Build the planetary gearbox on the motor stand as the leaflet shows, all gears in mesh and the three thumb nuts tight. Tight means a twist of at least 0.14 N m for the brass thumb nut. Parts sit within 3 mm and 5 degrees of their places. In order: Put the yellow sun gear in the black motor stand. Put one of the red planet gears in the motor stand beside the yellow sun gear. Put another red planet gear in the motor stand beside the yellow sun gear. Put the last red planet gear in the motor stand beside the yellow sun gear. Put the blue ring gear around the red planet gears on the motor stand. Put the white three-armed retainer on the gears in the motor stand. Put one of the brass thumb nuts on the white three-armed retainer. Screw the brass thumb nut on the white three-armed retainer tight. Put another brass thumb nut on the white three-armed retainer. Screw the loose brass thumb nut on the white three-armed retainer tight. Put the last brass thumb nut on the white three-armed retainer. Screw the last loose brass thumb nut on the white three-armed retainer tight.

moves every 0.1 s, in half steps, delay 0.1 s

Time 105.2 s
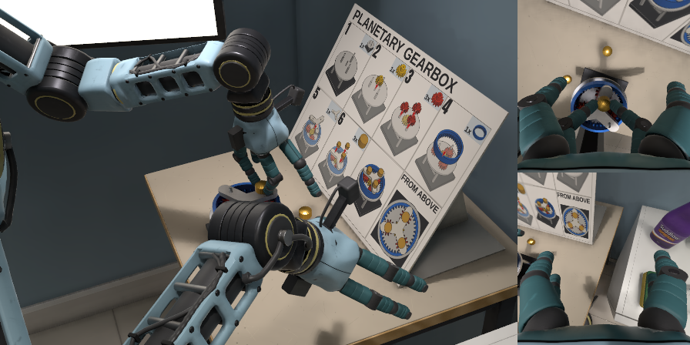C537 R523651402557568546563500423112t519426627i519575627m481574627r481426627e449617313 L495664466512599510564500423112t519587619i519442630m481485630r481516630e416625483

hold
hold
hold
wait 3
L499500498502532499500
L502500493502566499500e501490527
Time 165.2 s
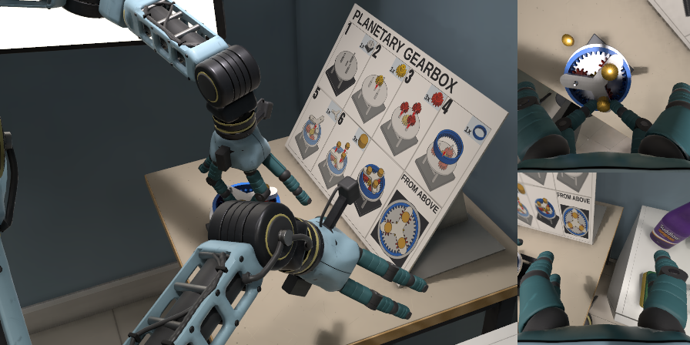C537 R523651401557568546563500423112t519426627i519575627m481574627r481426627e449617313 L486665457504600509586501450112t519592615i519408615m481484630r481516630e429593505

Lm500493499r500507499
Lr500506498
Lm500492500r500508500
Lm500496501r500505501
Lr500503502
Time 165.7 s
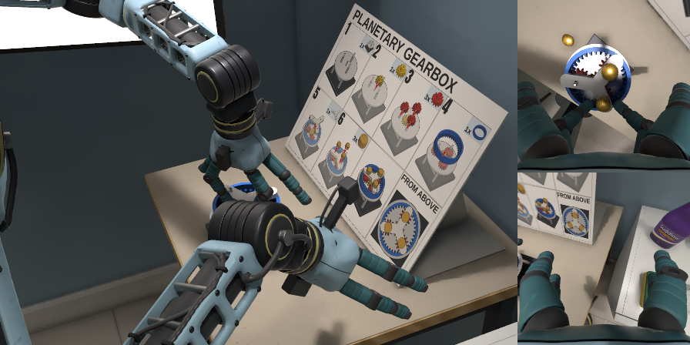C537 R523651401557568546563500423112t519426627i519575627m481574627r481426627e449617313 L486665457504600509587501450112t519592615i519408615m481476629r481524629e429593505

hold
Lm500500501
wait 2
L496496501
L496494501499496498500
L492494502499470498500e501496502
L488494503499438498500
L483496505498400501500
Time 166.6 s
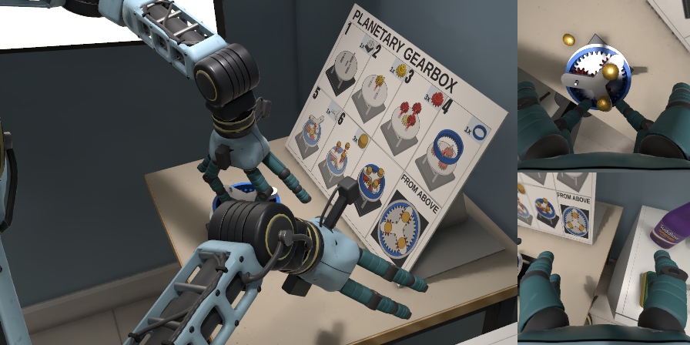C537 R523651402557568546563500423112t519426627i519575627m481574627r481426627e449617313 L485664457504600509588500453112t519592615i519408615m481474631r481526631e429593505

L480498504498372501500
L477500500500356500500
L476500496500348500500
L477500492500346500500e492524494
L480500487500346500500
